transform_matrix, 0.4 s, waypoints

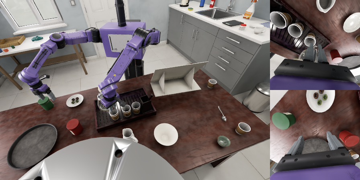R 617 -425 204, 0 0 -100, -12 99 0, 78. L 619 81 219, -8 -15 -99, 87 -49 0, 15. Base. Camera 1025 382 834, -67 -23 -70, -25 96 -8
right matrix: -0.992 -0.123 -0.004 0.617 -0.123 0.992 0.000 -0.425 0.004 0.000 -1.000 0.204; gripper: 0.078
left matrix: 0.485 0.871 -0.081 0.619 0.858 -0.492 -0.148 0.081 -0.169 0.002 -0.986 0.219; gripper: 0.015
base: 0.000 0.000 0.000

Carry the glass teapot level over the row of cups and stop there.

right matrix: -0.992 -0.123 -0.001 0.616 -0.123 0.992 0.001 -0.425 0.001 0.001 -1.000 0.204
left matrix: 0.484 0.871 -0.088 0.552 0.857 -0.492 -0.154 0.188 -0.178 -0.001 -0.984 0.221; gripper: 0.000
